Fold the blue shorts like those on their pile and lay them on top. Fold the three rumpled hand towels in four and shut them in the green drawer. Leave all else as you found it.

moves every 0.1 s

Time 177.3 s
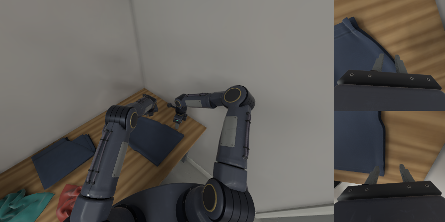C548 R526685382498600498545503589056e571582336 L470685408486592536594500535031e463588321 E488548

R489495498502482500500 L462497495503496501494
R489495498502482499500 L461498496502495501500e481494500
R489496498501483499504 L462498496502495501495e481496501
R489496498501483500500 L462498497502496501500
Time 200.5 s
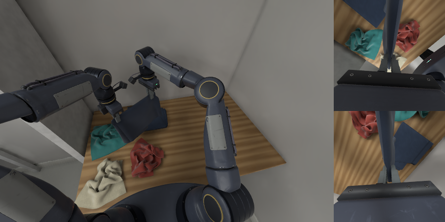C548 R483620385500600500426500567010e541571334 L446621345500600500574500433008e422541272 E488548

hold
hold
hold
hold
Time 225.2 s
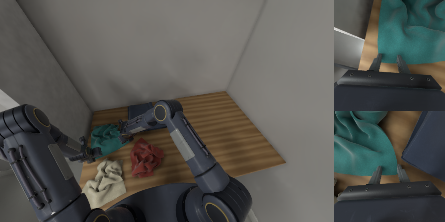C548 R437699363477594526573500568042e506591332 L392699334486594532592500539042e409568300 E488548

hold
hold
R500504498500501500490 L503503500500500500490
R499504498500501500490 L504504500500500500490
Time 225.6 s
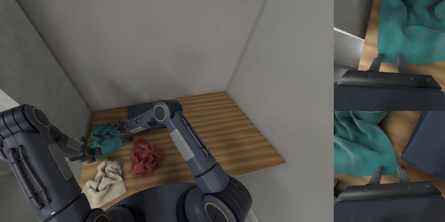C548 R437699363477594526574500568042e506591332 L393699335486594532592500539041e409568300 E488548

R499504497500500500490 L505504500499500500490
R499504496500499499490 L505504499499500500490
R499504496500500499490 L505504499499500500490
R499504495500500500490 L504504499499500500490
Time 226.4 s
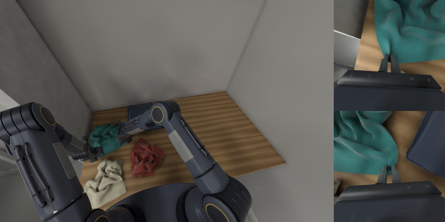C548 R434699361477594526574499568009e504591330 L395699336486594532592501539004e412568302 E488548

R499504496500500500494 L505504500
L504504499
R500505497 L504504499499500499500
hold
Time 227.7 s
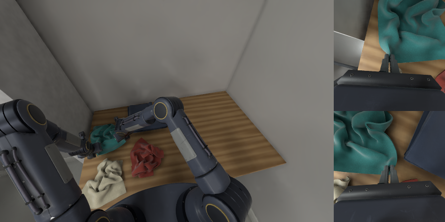C548 R434688361478594526575500566004e506585329 L396689336486594531591500540004e415560296 E488548

R499467503501502500500 L499467504501498501500
R499464505502502501500 L498463505502498501500
R499459506503503502500 L498459508503499501500
R499458508503503503500 L497457510503500502500
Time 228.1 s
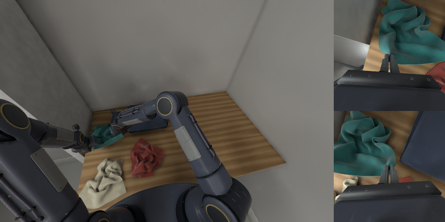C548 R433675363477593529577499564004e509577327 L395675339485593533591500542004e418550287 E488548

R498456510503503503500 L496455513504500502500
R498455511503503503500e511484496 L496454514504499502500
R498455510503503502500e510486496 L496456513504499502500
R498456510503503502500 L497457513504499502500
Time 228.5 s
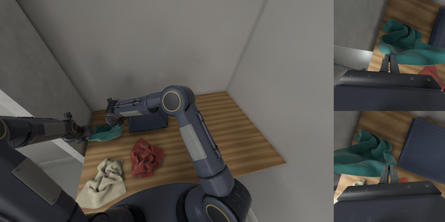C548 R432655368475590535580499560004e514570325 L393655345482590539591500542004e422543276 E488548

R498456510504503503500 L497456512504499502500
R498455509504503503500 L497455511504499502500
R499454507504503503500 L498455509504500502500
R500454505504503503500 L498455506504500502500
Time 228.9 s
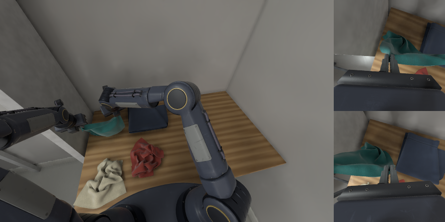C548 R431636372473587541583499556004e517563321 L391636350479587544590500543004e424538266 E488548

R501454502505505503500 L500454503505500503500
R502454499506506503500 L501454501506501503500
R504454497506507503500e506484486 L502454501507502503500
R505454495506508504500 L503455501507502503500
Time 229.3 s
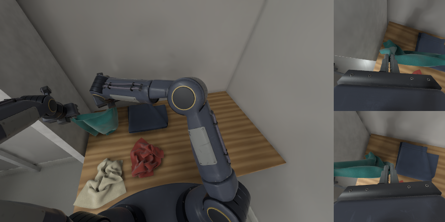C548 R431619372473583549587499550004e519556315 L391619351477583551591500541004e424535253 E488548

R506455494507508504500 L504456501507502503500
R508454492507508504500 L505454500507503503500
R509455490507507503500 L505455499507503503500
R510457490507508503500 L506456500507503503500
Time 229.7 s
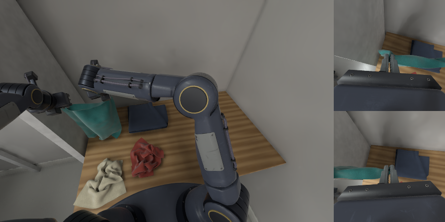C548 R434598368475575561592499539004e522548307 L393599351476576560593500537004e423535242 E488548

R513457488507508503500 L509457499507505503500
R517460486506507502500 L512459497506506502500
R520461483505507502500 L516461494506507502500
R522462482505507501500 L520462492505507502500
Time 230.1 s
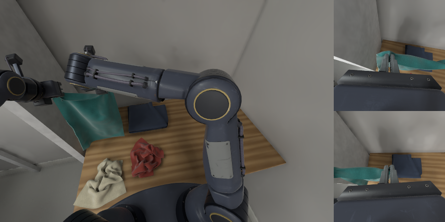C548 R441582362480569569596500529004e527542298 L398582349479570569596500529004e420537232 E488548

R523464481505506501500 L522465490505506502500
R524466480505506501500 L523466490505506501500
R521474483504505501500 L520474491504505501500
R516482488503504501500 L514481494503504501500
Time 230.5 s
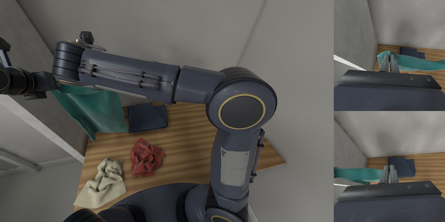C548 R449569355484564575598499522004e533537291 L406570346483565574598500522004e417540225 E488548

R509491494 L508490497
hold
R502499499 L502499499500501500500
hold
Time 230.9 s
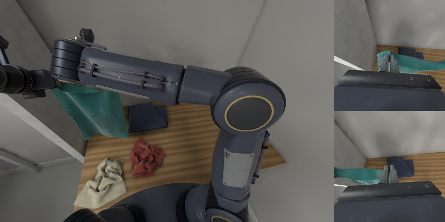C548 R450568354485564576598499520004e535536289 L407568346484564575598500521004e417540224 E488548

hold
hold
hold
hold
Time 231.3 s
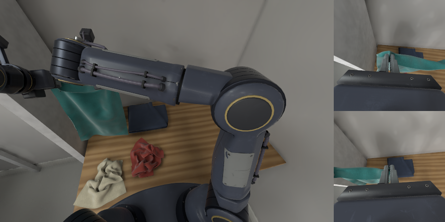C548 R450568354485564575598499520004e535536289 L407568346484564575598500520004e417540224 E488548

L502499498
hold
hold
hold
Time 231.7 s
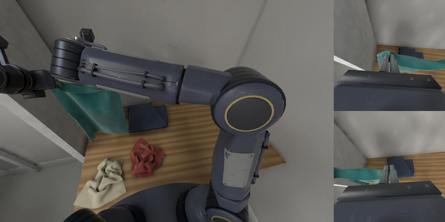C548 R450568354485564575598499520004e535536289 L407568345484564575598500520004e417540224 E488548

hold
hold
hold
hold
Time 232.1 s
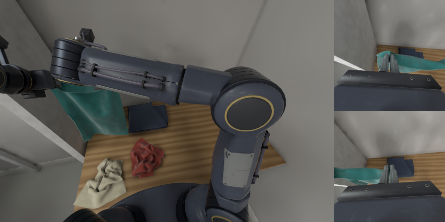C548 R450568354485564575598499520004e535536289 L407568345484564575598500520004e417540224 E488548

hold
hold
hold
hold
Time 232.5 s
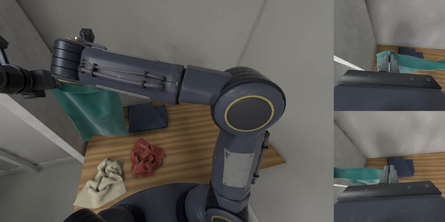C548 R450568354485564575598499520004e535536289 L407568345484564575598500520004e417540224 E488548

hold
hold
hold
hold
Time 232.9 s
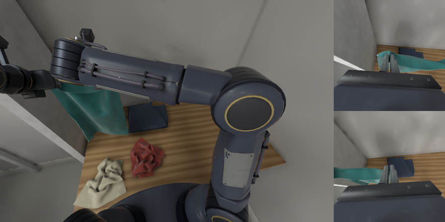C548 R450568354485564575598499520004e535536289 L407568345484564575598500520004e417540224 E488548

hold
hold
hold
hold
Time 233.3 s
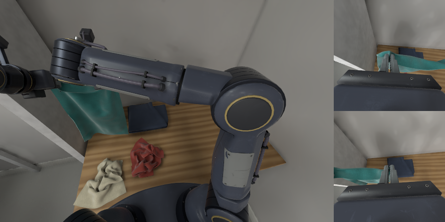C548 R450568354485564575598499520004e535536289 L407568345484564575598500520004e417540224 E488548

hold
hold
hold
hold
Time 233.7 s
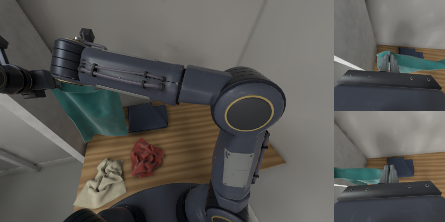C548 R450568354485564575598499520004e535536289 L407568345484564575598500520004e417540224 E488548

hold
hold
hold
hold
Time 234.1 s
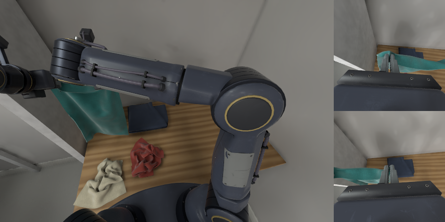C548 R450568354485564575598499520004e535536289 L407568345484564575598500520004e417540224 E488548

hold
hold
hold
hold
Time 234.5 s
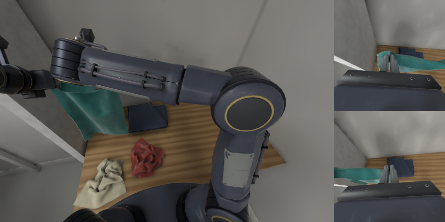C548 R450568354485564575598499520004e535536289 L407568345484564575598500520004e417540224 E488548

hold
hold
hold
hold
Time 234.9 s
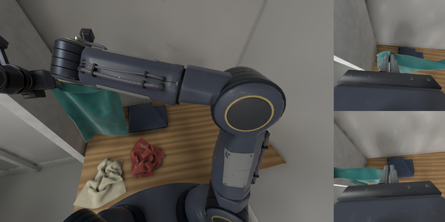C548 R450568354485564575598499520004e535536289 L407568345484564575598500520004e417540224 E488548

hold
B498497500
B492488501
B484477501
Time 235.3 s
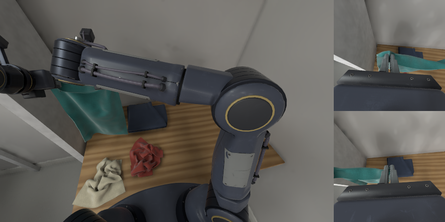C548 R451568354485564575598499520004e535536289 L407569345485564575598500520004e417540223 E488548

B477466501
R505498497 B471458500
B467452501
B464447501
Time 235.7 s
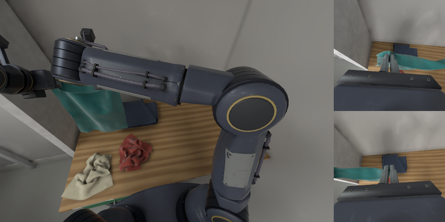C548 R451568354485564575598499520004e536536289 L408568345484564575598500520004e417540223 E488548

B463446501
B464447501
B465449501
L501499499 B470455501
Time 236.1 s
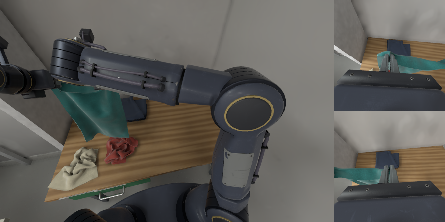C548 R450568354485564576598499520004e534536289 L407568345484564575598500520004e416540224 E488548

B475463501
B482474501
B489484500
hold
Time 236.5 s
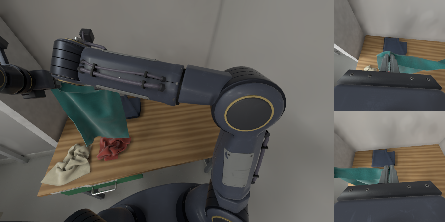C548 R450568354485564576598500520004e534536290 L407568346484564575598500521004e415540224 E488548

hold
hold
hold
hold
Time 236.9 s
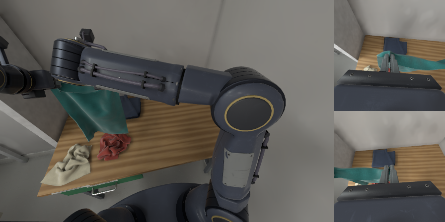C548 R450568354485564575598499520004e535536289 L407569345484564575598500520004e417540224 E488548

hold
hold
hold
hold
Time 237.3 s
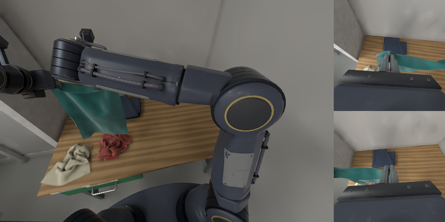C548 R450568354485564575598499520004e535536289 L407568345484564575598500520004e417540224 E488548

hold
hold
hold
hold
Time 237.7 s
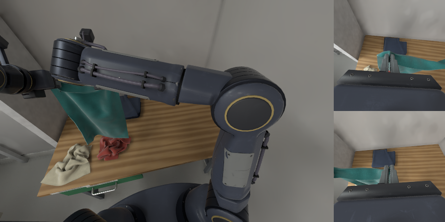C548 R450568354485564575598499520004e535536289 L407568345484564575598500520004e417540224 E488548

hold
R511499497500501500500 L509499499500501500500
R521500496500502500500 L518499499500502500500
R534500495500504500500 L530500499500504500500
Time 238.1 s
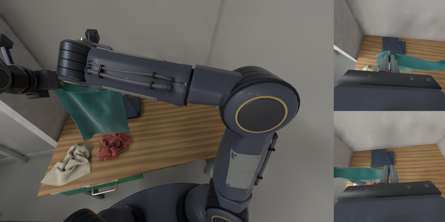C548 R456568353486564576598499518004e538535288 L411568345486564575598500519004e417540224 E488548

R542502494500505500500 L538501499500505500500
R545503493500505500500 L541502500500506500500
R544504493500505500500 L541503500500506500500
R544505493499505500500 L541504501501506500500
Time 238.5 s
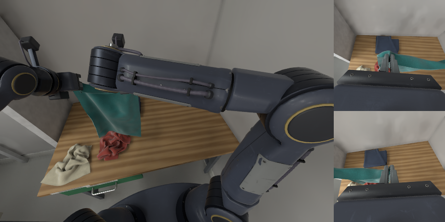C548 R474570351492564577599499512004e552533283 L428570346491564576599500511004e416540225 E488548

R544506493499506500500 L541505501501505500500
R544506492500506500500 L541506501500505500500
R545507492500505500500 L542507502500506500500
R545508493500505500500 L542507502500506500500
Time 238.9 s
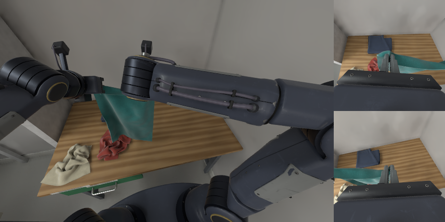C548 R489573348496564577600500505004e565534276 L442572346496564577600500505004e417539228 E488548

R544509493499506500500 L541509503500506500500
R543510493499507500500 L541511502500506500500
R542512493500507500500 L540512502500507500500
R542514493500506500500 L540514503500507500500
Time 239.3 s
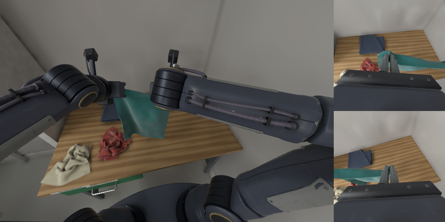C548 R509578345504564577600500495004e577536269 L461578348503564577600500495004e419537234 E488548

R542516493500506500500 L541516503500507500500
R540517493500506500500 L540518503500506500500
R538518493500506499500 L538518503501506499500
R532516494500505499500 L531516502500505500500
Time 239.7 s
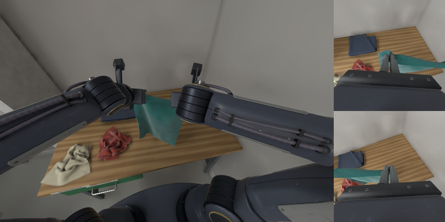C548 R526585342510564576599500487004e587540260 L477585349510564576599500487004e424535242 E488548

R523511496500504500500 L522511501500504500500
R511506498 L511505500
L503501499
hold
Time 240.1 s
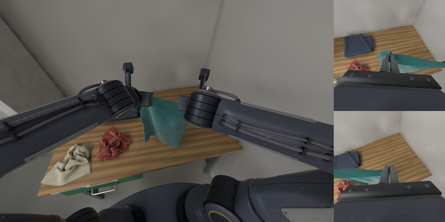C548 R530588342512564576599500485004e590542257 L482587350512564576599500485004e426534246 E488548

hold
R500499499
hold
hold
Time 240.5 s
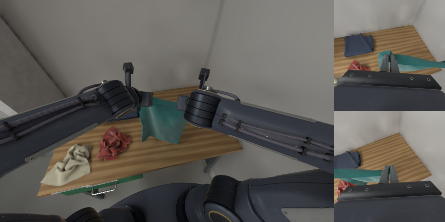C548 R530588342512564576599500485004e590542257 L482588350512564576599500485004e426534246 E488548

hold
hold
L499500500
hold
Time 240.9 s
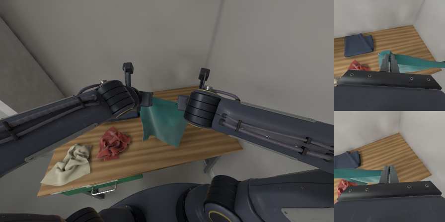C548 R530588342512564576599500485004e590542257 L481588350512564576599500485004e426534246 E488548

hold
L499499499
hold
hold
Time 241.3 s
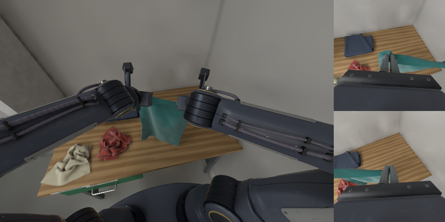C548 R530588342511564576599500485004e590542257 L481588350512564576599500485004e426534246 E488548

hold
hold
hold
hold
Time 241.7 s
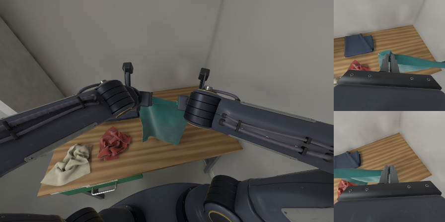C548 R530588342511564576599500485004e590542257 L481588350512564576599500485004e426534246 E488548

hold
hold
hold
hold
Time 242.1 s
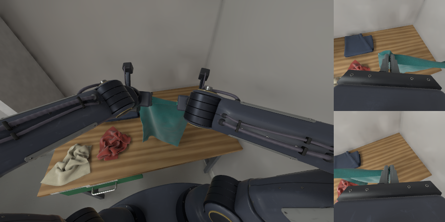C548 R530588342511564576599500485004e590542257 L481588350512564576599500485004e426534246 E488548

hold
hold
hold
hold
